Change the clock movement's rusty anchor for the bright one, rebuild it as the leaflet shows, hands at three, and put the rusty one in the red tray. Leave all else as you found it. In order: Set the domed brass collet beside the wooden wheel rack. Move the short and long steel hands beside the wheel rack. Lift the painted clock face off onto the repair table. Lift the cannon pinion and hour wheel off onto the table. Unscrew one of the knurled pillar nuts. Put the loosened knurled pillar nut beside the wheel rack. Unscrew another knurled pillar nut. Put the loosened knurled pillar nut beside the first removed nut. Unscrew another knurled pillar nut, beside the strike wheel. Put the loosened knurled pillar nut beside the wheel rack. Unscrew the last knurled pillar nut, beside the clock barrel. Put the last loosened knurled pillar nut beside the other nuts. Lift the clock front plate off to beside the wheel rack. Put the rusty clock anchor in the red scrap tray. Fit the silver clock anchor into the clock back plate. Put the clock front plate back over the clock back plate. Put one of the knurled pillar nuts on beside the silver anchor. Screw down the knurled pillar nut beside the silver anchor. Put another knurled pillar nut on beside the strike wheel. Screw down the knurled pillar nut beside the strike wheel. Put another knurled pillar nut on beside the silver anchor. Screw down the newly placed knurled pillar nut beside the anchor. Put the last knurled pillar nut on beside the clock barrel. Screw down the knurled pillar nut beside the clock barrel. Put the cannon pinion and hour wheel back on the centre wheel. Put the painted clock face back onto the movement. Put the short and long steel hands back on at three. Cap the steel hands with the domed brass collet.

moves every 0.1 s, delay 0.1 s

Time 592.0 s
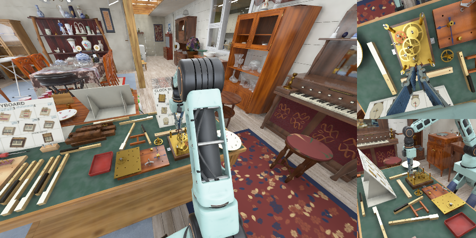C535 R501620401499600499404499471006e511522319

R500495500
hold
hold
hold
R500495500
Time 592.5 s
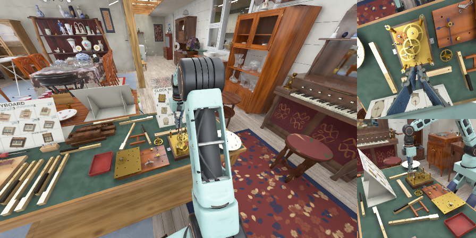C535 R501618401499600499404499471006e511522318

R500489500
R499482501
R498477501
R494471498
R489469494
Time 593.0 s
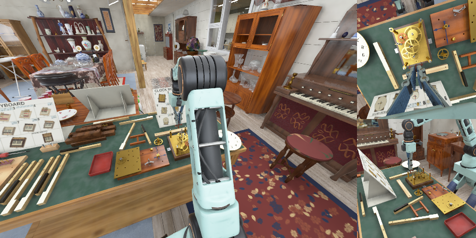C535 R500609401499600499404499471006e511521317

R478476488
R468487484
R464496480
R463500479
R463501479501500501500
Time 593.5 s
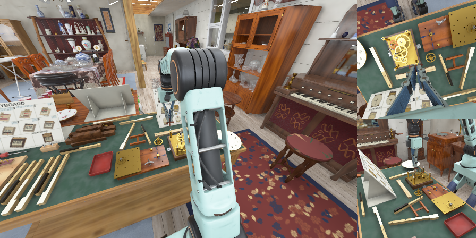C535 R487600395499600500404499471006e508517310

R462501480503499502500
R461501479506498504500
R463502480509497505500
R464502480511497506500
R464502480511497506500
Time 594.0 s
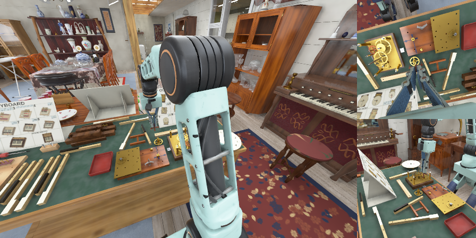C535 R466601383494599509405497468006e505512299

R465502480510497505500
R464502480510497505500
R463502479511496506500
R463502479511496506500
R463502479510497506500
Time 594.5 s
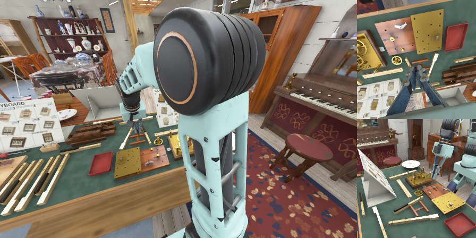C535 R444603371482593531408495461006e507508286

R463503481510497505500
R463503480511497505500
R462504480511497506500
R463507481511497506500
R465511483510497505500
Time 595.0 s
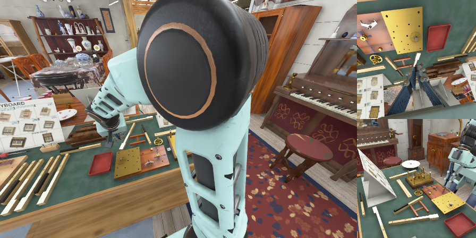C535 R423605360471583548411495455006e505507280

R467516483510497505500
R471519485510497506500
R474522486510497506500
R476524487510497505500
R477527488510497505500
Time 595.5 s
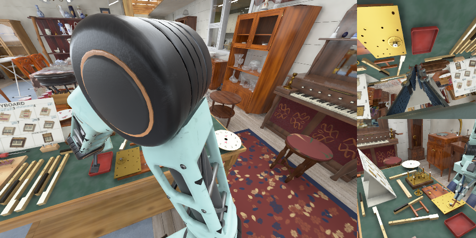C535 R407615351460569560414496448006e494510278

R477530490511497505500
R481531491508497505500
R488531493504498503500
R496526497502500502500e476515505
R499522499
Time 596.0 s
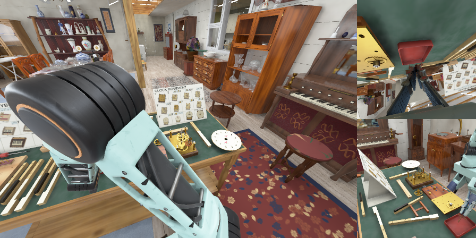C535 R397632346453558567417498444006e475519280

R500516500500500500500
R501511501
R500505501
R500502500
hold
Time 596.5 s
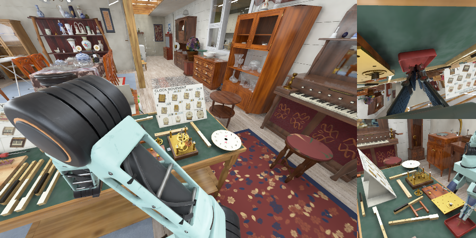C535 R397639346453557568417498444006e469523282

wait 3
R500501500
R500502500
R500503500
R500502500
R500502500
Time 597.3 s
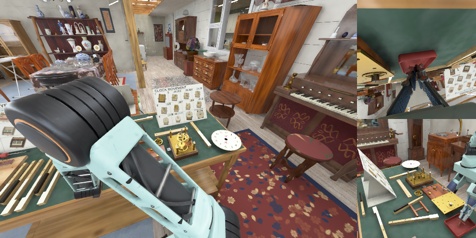C535 R397640346453557567417497444006e468524282

R500502500
hold
R500502500
R500503499
R500500500
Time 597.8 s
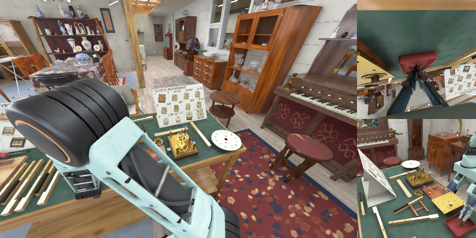C535 R397641346453557568417497445006e467524283

hold
hold
hold
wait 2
R500500500500500500516
hold
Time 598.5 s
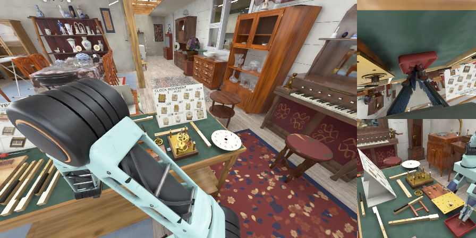C535 R397641346453557567417497444006e467524283

hold
hold
hold
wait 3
R500499499
R500498498
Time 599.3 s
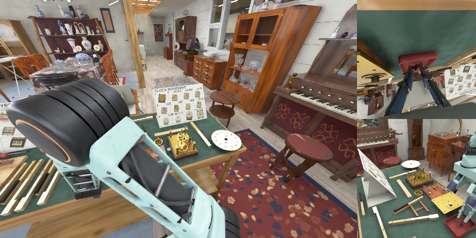C535 R397641346453557567417497444022e467524283

R501496497
R503493495
R505489493
R507485491
R508482490
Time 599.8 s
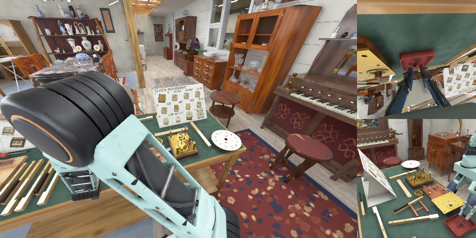C535 R399636343453557567417497444022e470522281

R507484490
R505487491
R503493494
hold
hold
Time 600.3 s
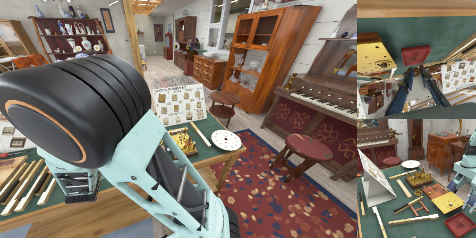C535 R401630338453557567417497444022e478516277

hold
hold
R503492500498501498500
R506483500494502497500
R510476499491503496500
R511476499489503494500
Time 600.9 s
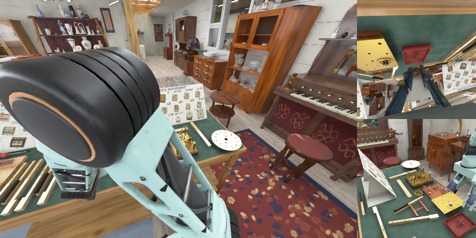C535 R403626339456561566416497446022e482514276

R516475500487503494500
R526475503486504493500e539489506
R534479505486504493500
R541488507485504492500
R542495507485504492500
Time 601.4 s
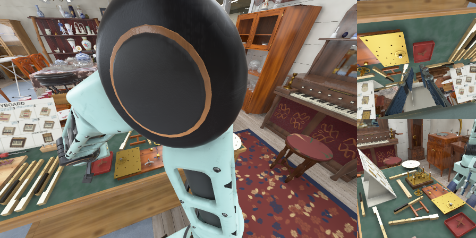C535 R415613340468579552412495453022e502507276

R543498508485504492500
R542498508485504492500
R543499508485505492500
R544499509484505492500
R545499509484504492500
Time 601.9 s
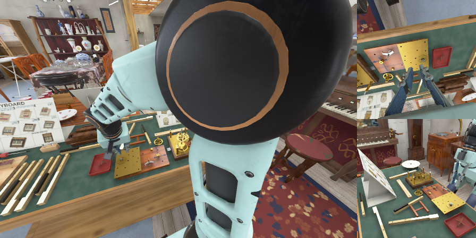C535 R435610343481593532409495460022e510506275

R544504508485504492500
R541512508485505491500
R532521507487504492500
R519528505492502495500
R509528502497501498500
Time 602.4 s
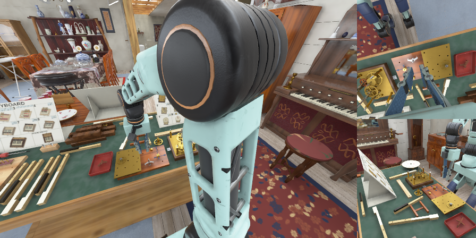C535 R459615348497600503405498469022e508507283

R503523500
R501517500
R500510500
R500506500
hold
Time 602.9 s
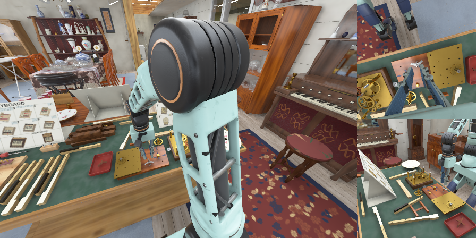C535 R461625349498600500405498470022e504509289

hold
hold
R499503499
R498507499
R498508499
R499508499
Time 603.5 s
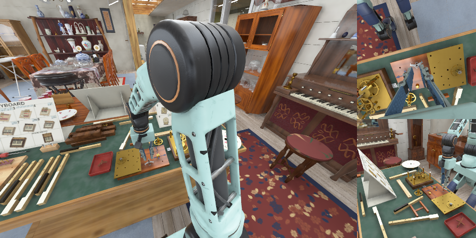C535 R461628349498600500405498470022e504510290

R500508499
R500508500
R500509500
R501509500
hold
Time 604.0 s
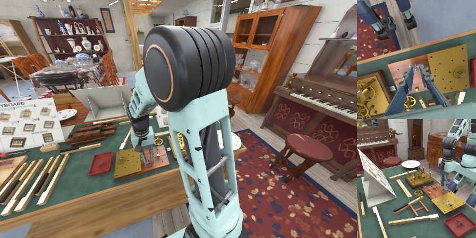C535 R461632349498600500405498470022e502511292

R500501501
hold
R500500500
hold
hold
R500500500499500500478
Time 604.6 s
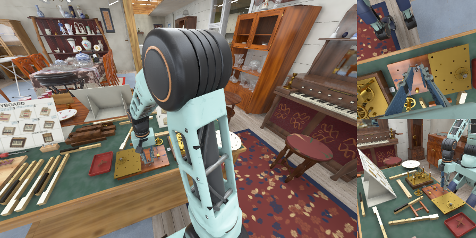C535 R461634349498600500405498470022e502511292

hold
hold
hold
hold
hold
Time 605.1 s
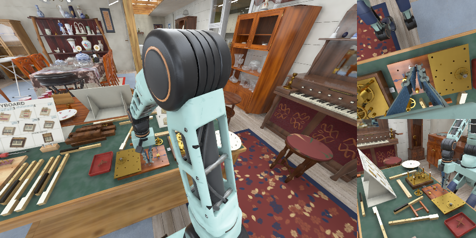C535 R461634349498600499405498470006e502511293

hold
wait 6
R500498500
R500497500
R500497499
R500497499
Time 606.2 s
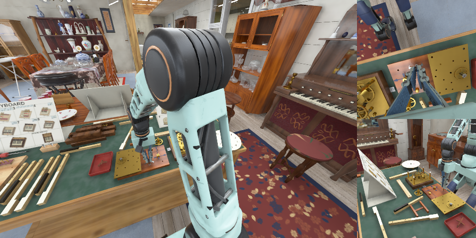C535 R461633349498600499405498470006e502511292

R500497500
R500496500
R500495500
R500494500
R499495500
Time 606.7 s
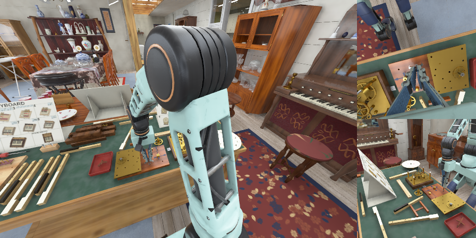C535 R461631349498600499405498470006e502510291

R499496500
hold
hold
hold
R500495500
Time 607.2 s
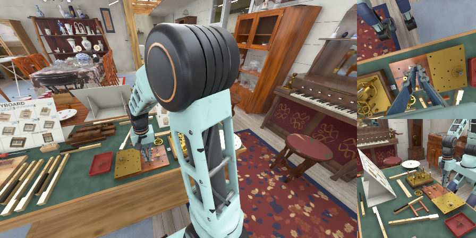C535 R460629349498600499405498470006e503510291

R500488500
R500482500
R500479500
R500475500500500499500
R501471502
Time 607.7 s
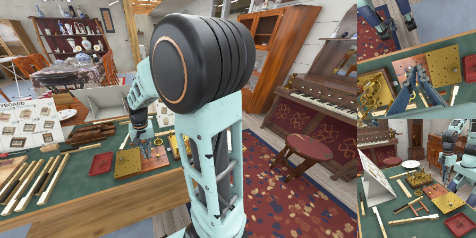C535 R461621349498600499405498470006e505509287

R503469508
R505471515
R507478523
R509484530
R510489533
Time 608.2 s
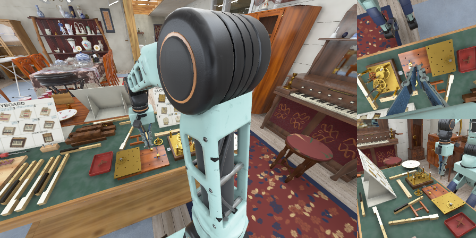C535 R463606357499600499405499470006e508508286

R510491534
R511492534
R513492535
R514493535
R514493535
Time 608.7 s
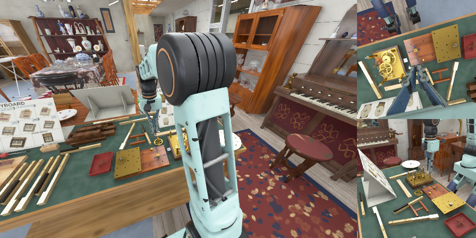C535 R470601376499600499405499470006e505512297

R518495531
R523496528501501500500
R528499524
R531500521
R532501518
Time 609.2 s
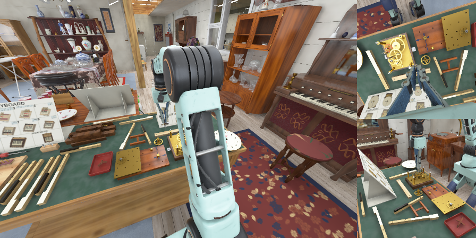C535 R482599391499600499404499471006e505516307

R532502517
R531508517
R528514515
R521521510
R512526506
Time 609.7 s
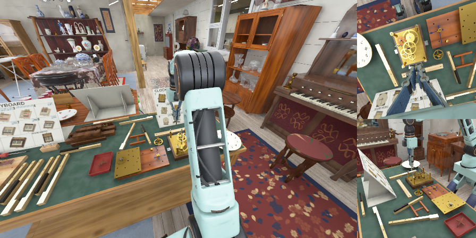C535 R497602400499600499404498471006e509519313

R505526503
R501524501
R500519500
R500515500
R500509500
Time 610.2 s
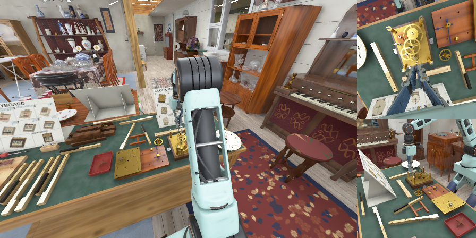C535 R501616401499600500404499471006e509521317

R500506500
hold
hold
hold
R500500500
R500502499
